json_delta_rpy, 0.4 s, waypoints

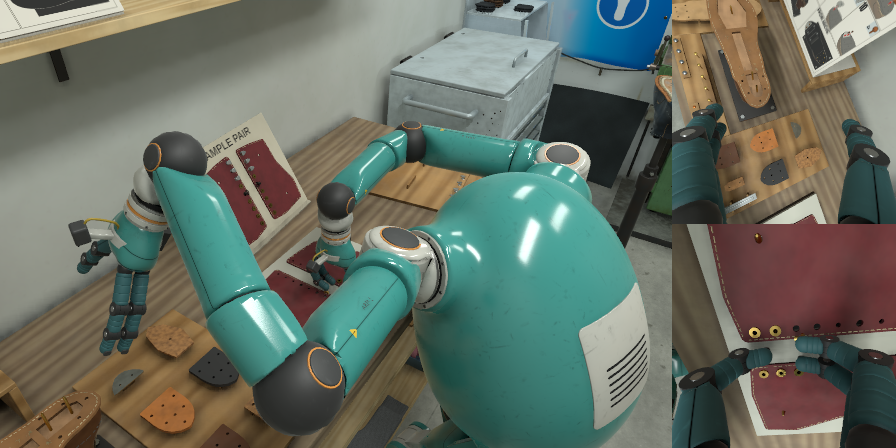R 296 179 852, 0 0 -100, 96 27 0, 22, tips 0 -20 129, 12 19 130, -12 19 131. L 244 625 1129, 20 54 -82, 98 -7 19, 126, tips 0 75 145, 12 -74 147, -12 -74 147. Base. Camera -338 676 1611, 64 -50 -58, -62 -79 0

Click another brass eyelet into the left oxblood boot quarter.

{"right": {"position": {"x": -4.5, "y": -1.5, "z": 0.1}, "rotation": {"roll": -0.1, "pitch": 0.0, "yaw": 0.0}, "grip": 0.17, "thumb": {"thumb_x": 0.0, "thumb_y": -0.3, "thumb_z": 0.3}, "index": {"index_x": 0.0, "index_y": -0.2, "index_z": 1.1}, "middle": {"middle_x": 0.0, "middle_y": -0.3, "middle_z": 0.4}}, "left": {"position": {"x": -0.1, "y": 0.0, "z": 0.1}}, "base": {"forward": -0.1, "left": 0.1, "turn_left": 0.0}}
